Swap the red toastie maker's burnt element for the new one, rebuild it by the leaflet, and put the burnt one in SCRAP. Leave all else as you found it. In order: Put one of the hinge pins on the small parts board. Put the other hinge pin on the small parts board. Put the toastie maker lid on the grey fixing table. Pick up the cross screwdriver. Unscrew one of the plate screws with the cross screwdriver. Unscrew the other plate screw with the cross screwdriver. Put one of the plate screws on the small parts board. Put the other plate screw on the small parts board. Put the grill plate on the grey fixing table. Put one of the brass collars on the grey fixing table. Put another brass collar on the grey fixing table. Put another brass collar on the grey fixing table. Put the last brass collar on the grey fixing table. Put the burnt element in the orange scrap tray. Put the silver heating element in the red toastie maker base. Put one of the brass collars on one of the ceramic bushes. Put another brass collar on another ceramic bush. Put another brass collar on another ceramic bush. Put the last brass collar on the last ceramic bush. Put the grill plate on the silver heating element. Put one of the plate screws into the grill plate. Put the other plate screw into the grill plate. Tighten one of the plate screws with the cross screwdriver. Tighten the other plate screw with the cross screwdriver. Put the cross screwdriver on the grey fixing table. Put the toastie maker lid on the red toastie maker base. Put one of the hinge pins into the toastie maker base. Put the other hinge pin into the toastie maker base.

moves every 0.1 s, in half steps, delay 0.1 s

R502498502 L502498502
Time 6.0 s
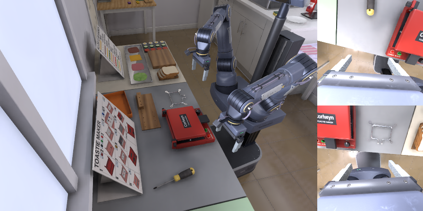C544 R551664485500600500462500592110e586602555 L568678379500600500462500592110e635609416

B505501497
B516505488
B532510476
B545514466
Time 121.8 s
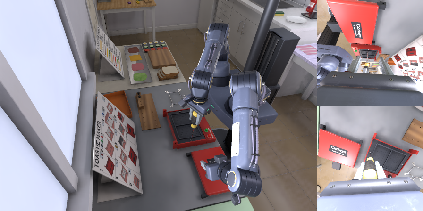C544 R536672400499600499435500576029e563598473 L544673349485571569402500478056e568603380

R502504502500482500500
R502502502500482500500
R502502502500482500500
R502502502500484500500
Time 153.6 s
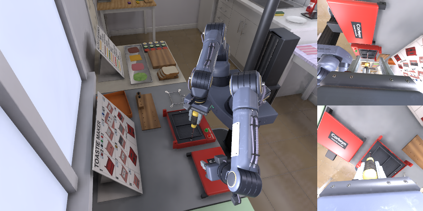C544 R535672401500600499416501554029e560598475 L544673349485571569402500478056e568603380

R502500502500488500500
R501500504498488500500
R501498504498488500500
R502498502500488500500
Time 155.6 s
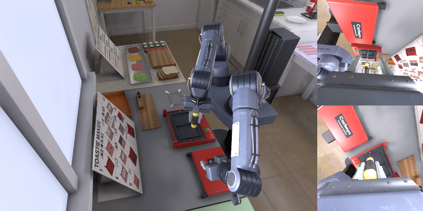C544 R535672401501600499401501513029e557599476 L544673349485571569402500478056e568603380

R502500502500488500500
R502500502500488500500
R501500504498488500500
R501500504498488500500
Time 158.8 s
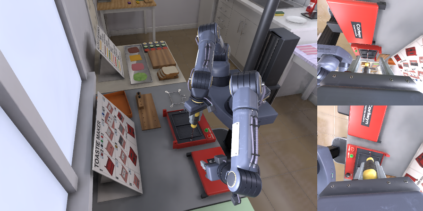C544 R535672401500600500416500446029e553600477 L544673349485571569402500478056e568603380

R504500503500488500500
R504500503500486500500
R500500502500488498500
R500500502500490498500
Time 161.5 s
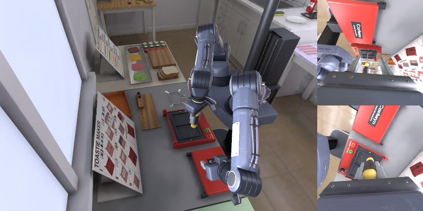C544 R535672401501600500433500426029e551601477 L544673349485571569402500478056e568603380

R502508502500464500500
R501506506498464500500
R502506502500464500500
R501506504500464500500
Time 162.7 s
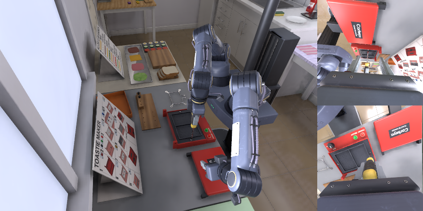C544 R535672401500600501503501400029e548603477 L544673349485571569402500478056e568603380

R501506506498464500500
R499506504500464498500
R501508504500464500500
R501508504500464500500
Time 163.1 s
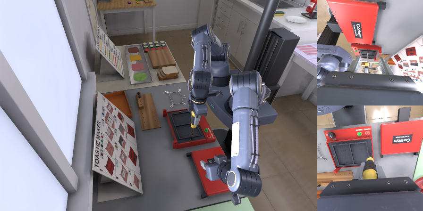C544 R535672401500600501528501404029e546603478 L544673349485571569402500478056e568603380

R501508504500464500500
R502508500502464500500
R502508500502464500500
R501508504500464500500
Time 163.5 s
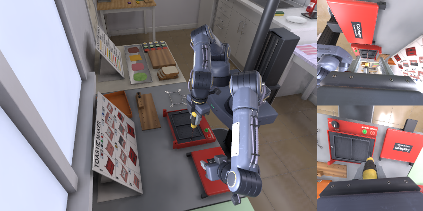C544 R535672401500600501551501414029e546604477 L544673349485571569402500478056e568603380

R501506506498464500500
R498506502500464498500
R498506500502464498500
R501506504500468500500
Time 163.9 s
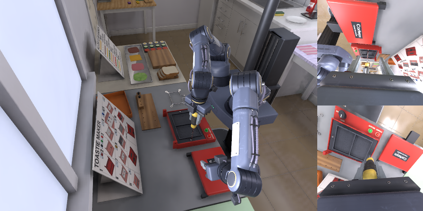C544 R535672401500600502571501429029e544606477 L544673349485571569402500478056e568603380

R503498506
R501494504500498500500
R501494504500508500500
R501496504500508500500
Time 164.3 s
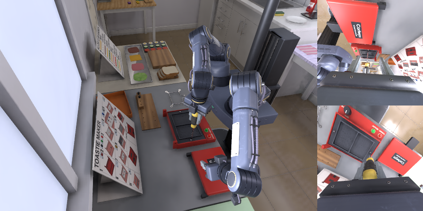C544 R535671401500600501575501433029e544605478 L544673349485571569402500478056e568603380

R502496502500506500500
R500494500
R502492500
hold
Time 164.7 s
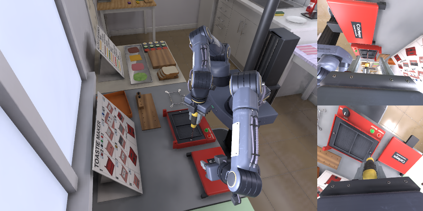C544 R535671401500600501573501431029e544605478 L544673349485571569402500478056e568603380

R501494504
hold
hold
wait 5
R501498504498520500500
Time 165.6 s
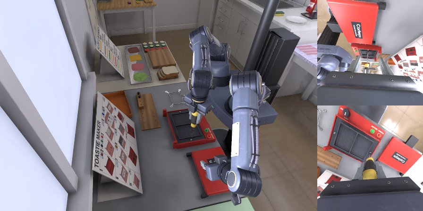C544 R535670401500600501573501431029e544605478 L544673349485571569402500478056e568603380

R501498504498556500500
R502498502500584500500
R502498502500596500500
R501498504500596500500
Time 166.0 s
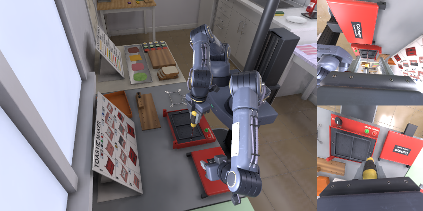C544 R535670401501600501538500408029e546603478 L544673349485571569402500478056e568603380

R501498504500596500500
R502498502500596500500
R502498500500596500500
R502498502500594500500
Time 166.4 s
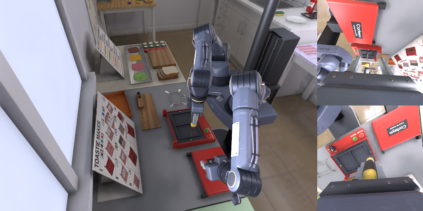C544 R535670401501600500471500404029e549601478 L544673349485571569402500478056e568603380

R504498503500594500500
R502498502500598500500
R504498501500596500500
R502498500500596500500
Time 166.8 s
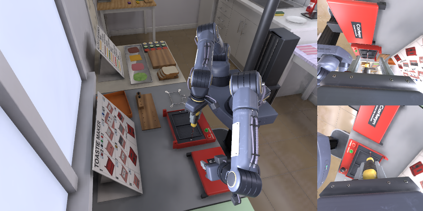C544 R535670401501600499418500443029e553600477 L544673349485571569402500478056e568603380

R502498502500596500500
R502498502500596500500
R501498504500596500500
R502498502500596500500
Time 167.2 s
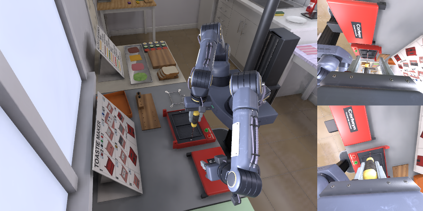C544 R536670401501600499400501508029e557598476 L544673349485571569402500478056e568603380

R501498504498596500500
R501498504498594500500
R502496502500598500500
R502496502500596500500
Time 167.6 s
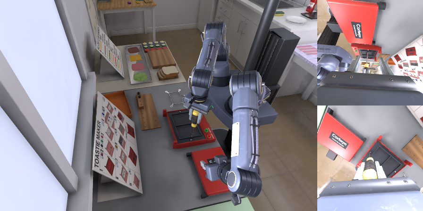C544 R535670401500600498428501569029e561597475 L544673349485571569402500478056e568603380

R502498502500596500500
R500498502500594500500
R502498502500596500500
R500498502500596500500
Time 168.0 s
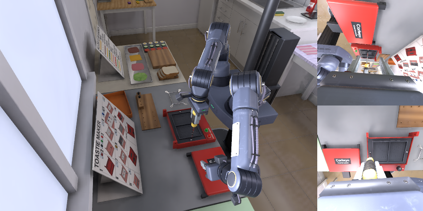C544 R535670400499600499488501599029e565598473 L544673349485571569402500478056e568603380

R500498502500596500500
R499498504500596500500
R505498507498598502500
R505498507498576502500
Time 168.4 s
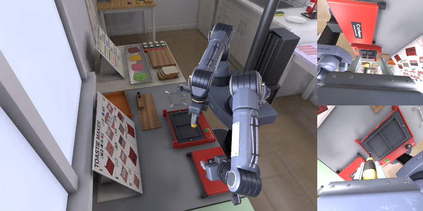C544 R535670400499600500553500585029e569598471 L544673349485571569402500478056e568603380

R502498500500538500500
R498498500
hold
hold
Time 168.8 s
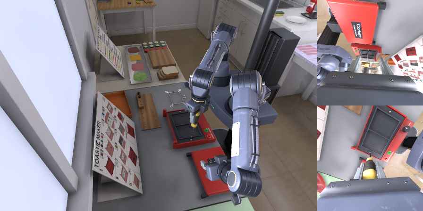C544 R535670400499600500573501568029e570599470 L544673349485571569402500478056e568603380

hold
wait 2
R502498502500502500500
R504498503
hold
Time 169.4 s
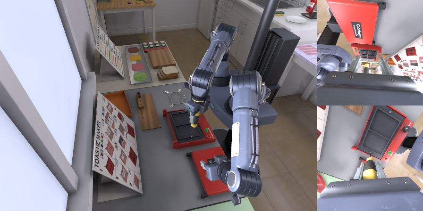C544 R535670400499600500574501568029e570599470 L544673349485571569402500478056e568603380

hold
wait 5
R502500502
R502502502
R502504502
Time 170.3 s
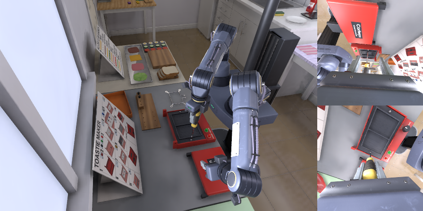C544 R535670400499600500574501568029e570599470 L544673349485571569402500478056e568603380

R502504502
R501504504
R501504504
R502504502
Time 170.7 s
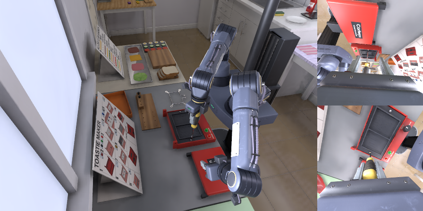C544 R535672400499600500574501568029e570599470 L544673349485571569402500478056e568603380

R502504502
R502506502
hold
R502504502
hold
hold
R502506502
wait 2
R501508504498486500500
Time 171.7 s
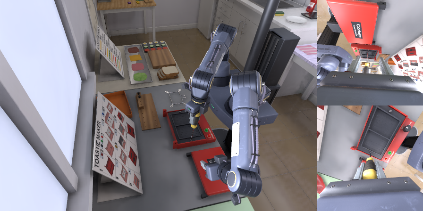C544 R535672400499600500574501568029e570599470 L544673349485571569402500478056e568603380

R501508504498464500500
R502508502500446500500
R502506502500440500500
R501508504500438500500
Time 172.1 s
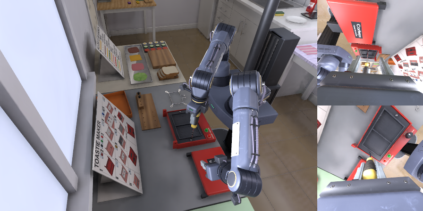C544 R535672400499600500553501585029e568598471 L544673349485571569402500478056e568603380

R501508504500436500500
R501506504500438500500
R501508504500438500500
R501508504500438500500
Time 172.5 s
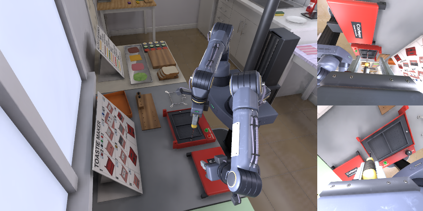C544 R535672401498600499513501599029e566597473 L544673349485571569402500478056e568603380

R501508504500436500500
R501508504500438500500
R502508502502438500500
R502508502502438500500
